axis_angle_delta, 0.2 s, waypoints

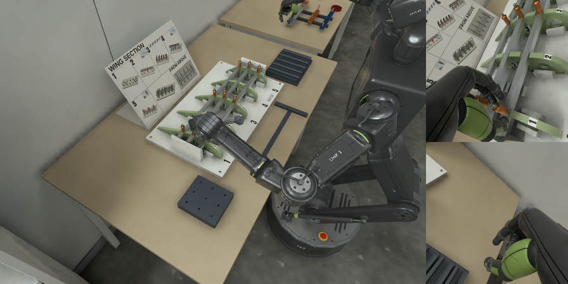R 475 -445 183, 0 1 -100, 100 -1 0, 11, tips 15 28 125, 15 65 126, 7 43 74, -10 40 66, -22 39 60. L 542 331 93, 5 -3 -100, -65 76 -6, 25, tips 14 -27 124, 24 -67 125, 6 -67 125, -10 -41 64, -22 -39 56. Base. Camera 239 909 884, 26 -56 -78, -90 -43 0

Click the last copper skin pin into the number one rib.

right position: 0.0 0.0 0.0; gripper: 1.1; thumb: 0.0 0.0 0.0; index: 0.0 0.0 0.0; middle: -0.1 0.1 0.0; ring: 0.0 0.0 0.0; little: 0.1 0.0 0.0
left position: 0.0 0.0 1.6; index: 0.0 0.0 0.0; middle: 0.0 0.0 0.0; ring: 0.0 0.1 0.1; little: 0.1 0.0 0.2
base: 0.0 0.0 0.0
